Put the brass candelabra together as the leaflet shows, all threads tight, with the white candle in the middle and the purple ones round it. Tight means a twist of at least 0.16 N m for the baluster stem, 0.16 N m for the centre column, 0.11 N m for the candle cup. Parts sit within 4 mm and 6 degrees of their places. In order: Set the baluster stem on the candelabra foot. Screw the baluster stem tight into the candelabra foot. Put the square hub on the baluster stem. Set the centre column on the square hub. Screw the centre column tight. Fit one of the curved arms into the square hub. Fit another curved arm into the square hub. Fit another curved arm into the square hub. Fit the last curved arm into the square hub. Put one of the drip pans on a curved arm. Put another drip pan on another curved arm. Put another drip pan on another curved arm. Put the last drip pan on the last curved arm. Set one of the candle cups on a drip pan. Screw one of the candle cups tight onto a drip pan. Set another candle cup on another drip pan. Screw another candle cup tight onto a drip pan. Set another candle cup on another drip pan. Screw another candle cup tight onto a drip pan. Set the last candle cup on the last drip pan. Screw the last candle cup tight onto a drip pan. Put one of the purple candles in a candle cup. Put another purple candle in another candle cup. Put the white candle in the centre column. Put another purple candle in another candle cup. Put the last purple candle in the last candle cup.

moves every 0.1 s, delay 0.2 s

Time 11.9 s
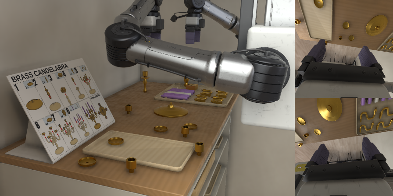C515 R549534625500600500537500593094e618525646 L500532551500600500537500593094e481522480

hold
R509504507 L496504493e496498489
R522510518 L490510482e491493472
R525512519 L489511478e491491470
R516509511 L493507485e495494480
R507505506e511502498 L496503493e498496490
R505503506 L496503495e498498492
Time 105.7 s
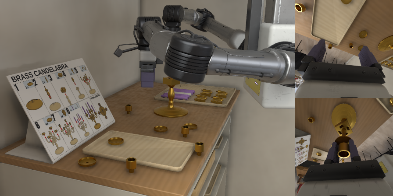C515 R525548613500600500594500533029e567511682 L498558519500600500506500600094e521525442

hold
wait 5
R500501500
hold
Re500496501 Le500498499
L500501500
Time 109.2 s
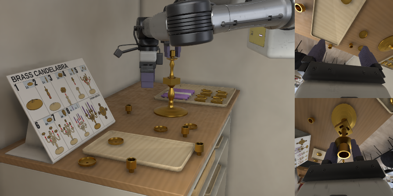C515 R525549613500600500595500532038e562485684 L498559519500600500506500600094e521505441

Re497489499 Le501490501
Re497489499 Le501490502
Re496488498 Le501489502
Re496487498 Le501489502
Re497488498 Le501490502
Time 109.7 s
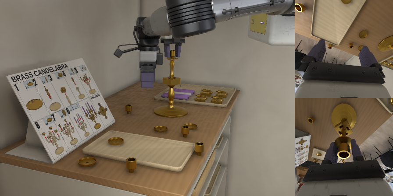C515 R525549613500600500595500533038e561479683 L498559519500600500506500600094e522500442

R500499500e497490498 L500499500e501491502
Re497491498 L500499500e501492502
Re498492499 Le501493502
Re498494499 Le501494501
hold
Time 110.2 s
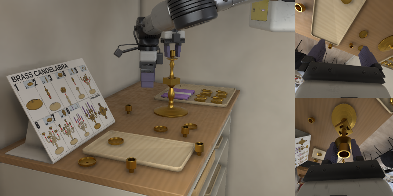C515 R525548613500600500595500532038e559473682 L498558519500600500506500600094e522495443

Re499496499 L500499500e500496501
Le500495501
hold
hold
hold
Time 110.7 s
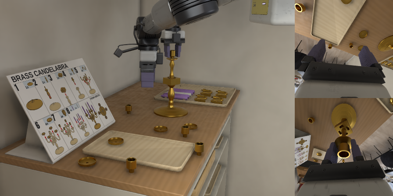C515 R525548613500600500595500533038e558471681 L498558519500600500506500600094e522492444

hold
hold
hold
R500482500
R501468504499499499500
R502470522498495496500
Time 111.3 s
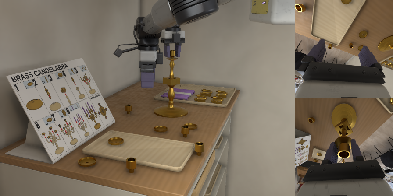C515 R525548613500600500595500533038e558471681 L498558519500600500506500600094e522492444

R504486541496491492496e536492520 Le500500501
R509507551494486488500
R514524553492483486500
R520535551490482485500
R524537549490482486500
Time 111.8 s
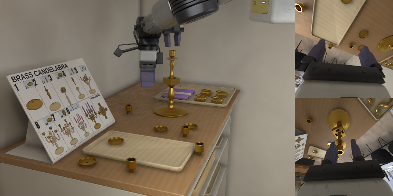C515 R526539627510599495590493544038e571467689 L498558519500600500506500600094e522492444

R528538546489483487500
R531539544488483487500
R535539540487483488500
R537538537486484488500
R540539534485484488500
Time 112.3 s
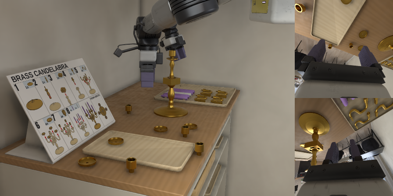C515 R540559652538591484568484571034e583474693 L498558519500600500506500600094e522492444

R542540531484485489500
R543542526485487491500
R541544521487490493500
R531544514493494496500
R521542509497497498500e495527492
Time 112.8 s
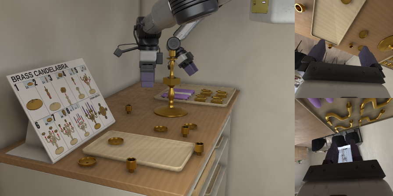C515 R561580669561575474544495590034e584483693 L498558519500600500506500600094e522492444

R510532504
R504521501
R499509500
hold
hold
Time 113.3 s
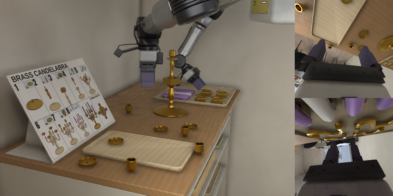C515 R571598674566570472539500592034e581495689 L498558519500600500506500600094e522492444

hold
hold
R499511500501499501500
R498521500501498501500
R499523499
R499517499
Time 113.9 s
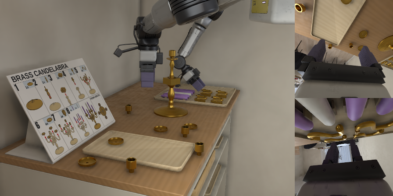C515 R570600674565571473538500592034e580496688 L498558519500600500506500600094e522492444

R500509501
hold
hold
R500500500500500500466
hold
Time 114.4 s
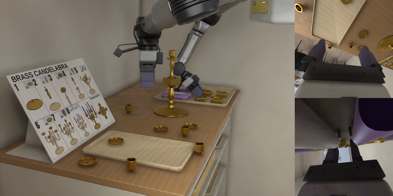C515 R570608674565571474537500593034e577502685 L498558519500600500506500600094e522492444

hold
hold
hold
hold
hold
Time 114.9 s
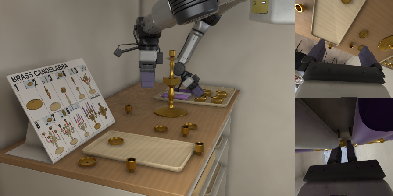C515 R570608674565571474537500593017e577502685 L498558519500600500506500600094e522492444

hold
R499484500
R495468499498499501500
R479459499493494504500e505473511
R462460496486488506500e494480504
R449466491478481510500e487490498
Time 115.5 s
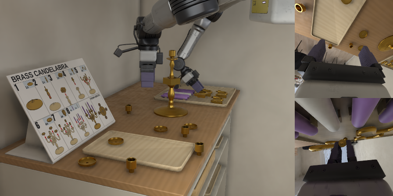C515 R569600674565572474536502593017e579497687 L498558519500600500506500600094e522492444

R446475488473476513500e481498493
R446481485472474515500e476503489
R445483482472474516500e475504487
R446484477472474517500e474505485
R448484474473473518500e473506484
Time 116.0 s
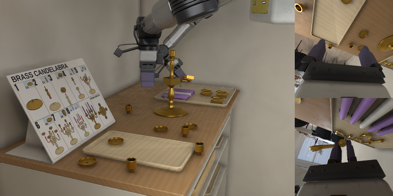C515 R542585668561573468495545589017e573492686 L498558519500600500506500600094e522492444

R450484471473473519500e474505483
R451484468473473519500e473505481
R454483464475473519500
R457483461475474520500
R461482458475474521500
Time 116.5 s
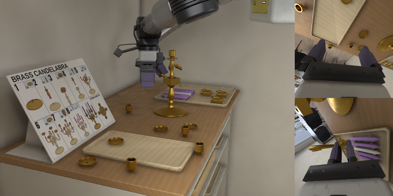C515 R516577653554573460441568544017e559495677 L498558519500600500506500600094e522492444

R466482455476473522500
R470481452477473523500
R474481449477473523500e484500485
R480481448478474523500e488499488
R486481445479474523500e489500489
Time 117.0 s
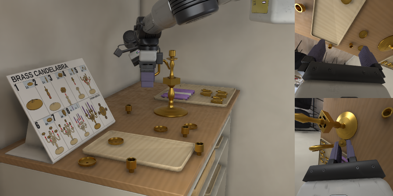C515 R497567630547574452412543480017e549497668 L498558519500600500506500600094e522492444

R494481443483478519500e492503490
R503482443487484515500e494502493
R516490454492491509500e500501500
R525499471
R523505490
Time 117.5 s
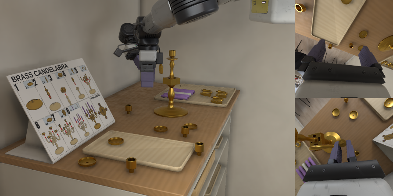C515 R494558601541574446420500440017e543498663 L498558519500600500506500600094e522492444

R515507502500500499500
R506505505
R502502503
hold
hold
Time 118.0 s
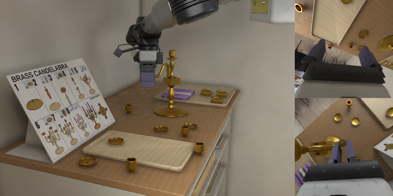C515 R502560597541574446421499439017e547499666 L498558519500600500506500600094e522492444

hold
R500502502
R500505503500501499500
R500506502
R500505501
R500505500
R500505500
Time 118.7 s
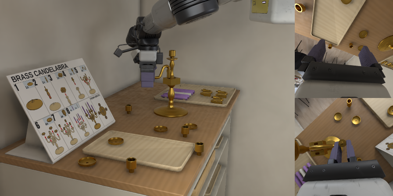C515 R502562598541573446420499439017e547500666 L498558519500600500506500600094e522492444

hold
hold
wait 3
R500504500
R500508500
R500510500
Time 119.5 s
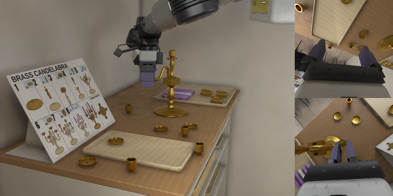C515 R502563598541573446420499439017e547501665 L498558519500600500506500600094e522492444

R500509501500500501500
R500507501
R500506500
hold
R500502500
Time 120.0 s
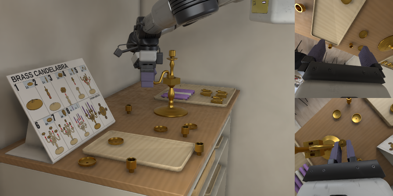C515 R502568598540574445420499439017e547503664 L498558519500600500506500600094e522492444

hold
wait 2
R500501500499500501514
R500501500499500501511
hold
hold
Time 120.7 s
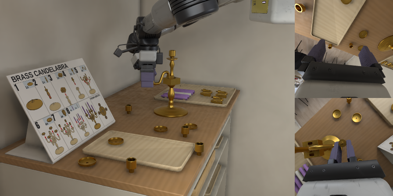C515 R502568598541573445420499440017e547503664 L498558519500600500506500600094e522492444

hold
hold
hold
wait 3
R495487510501500499506
R492478523502502498500e501484510
